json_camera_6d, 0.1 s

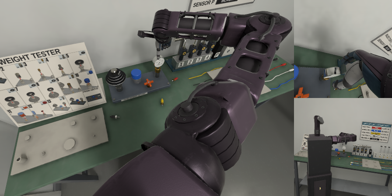R 61 -222 595, 0 55 83, 23 -81 54, 59, tips 12 4 104, 20 75 105, 5 75 105, -8 34 55, -17 33 50. Base. Head -50 56. Camera 567, 0 -55 -83
{"arm": {"position": [0.061, -0.222, 0.595], "rotation": [-0.973, -0.193, 0.126, 0.231, -0.812, 0.536], "gripper": 0.059, "thumb": [0.012, 0.004, 0.104], "index": [0.020, 0.075, 0.105], "middle": [0.005, 0.075, 0.105], "ring": [-0.008, 0.034, 0.055], "little": [-0.017, 0.033, 0.050]}, "base": [0.000, 0.000, 0.000], "head": [-0.872, 0.983]}

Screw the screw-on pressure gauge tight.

{"arm": {"position": [0.058, -0.217, 0.565], "rotation": [-0.974, -0.190, 0.126, 0.228, -0.813, 0.535], "gripper": 0.060, "thumb": [0.013, 0.003, 0.104], "index": [0.020, 0.075, 0.105], "middle": [0.005, 0.076, 0.105], "ring": [-0.008, 0.034, 0.055], "little": [-0.017, 0.033, 0.050]}, "base": [0.000, 0.000, 0.000], "head": [-0.871, 0.983]}
